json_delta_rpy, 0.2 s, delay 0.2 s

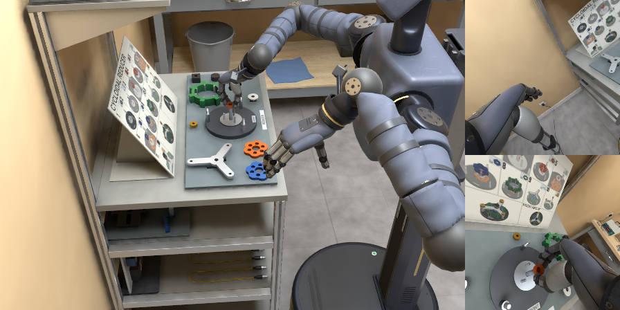R 472 -281 100, 0 0 -100, 76 -65 0, 18, tips 15 29 125, 24 62 125, 6 62 126, -10 43 56, -22 42 51. L 340 301 335, 0 0 -100, -100 0 0, 96, tips 15 12 123, 21 -106 124, 4 -106 125, -13 -107 122, -28 -104 102. Base. Camera 481 1111 1053, -1 -76 -65, -100 3 -2

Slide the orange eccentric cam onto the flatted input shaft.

{"right": {"position": {"x": 0.2, "y": 0.0, "z": -6.4}, "grip": 0.03}}
